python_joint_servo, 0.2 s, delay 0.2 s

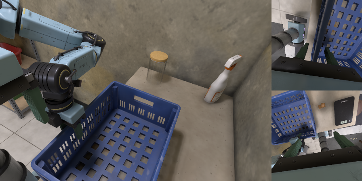R joints 96 6 -71 83 -86 110 -101, 421 24 370, 0 0 -100, 0 -100 0, 110. L joints 52 46 -63 128 66 -103 -17, 338 179 141, 5 0 -100, 100 0 5, 55. Torso joints 430. Camera 610 4 573, -28 70 -66, 90 44 9
right.servo_j([1.682, 0.104, -1.240, 1.457, -1.494, 1.922, -1.757])
right.gripper.move(0.110)
left.servo_j([0.905, 0.800, -1.100, 2.242, 1.146, -1.798, -0.297])
left.gripper.move(0.055)
torso.move(0.430)

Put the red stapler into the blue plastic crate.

right.servo_j([1.681, 0.104, -1.241, 1.459, -1.495, 1.921, -1.754])
left.servo_j([1.085, 0.931, -1.142, 2.288, 1.334, -1.764, -0.329])
torso.move(0.431)
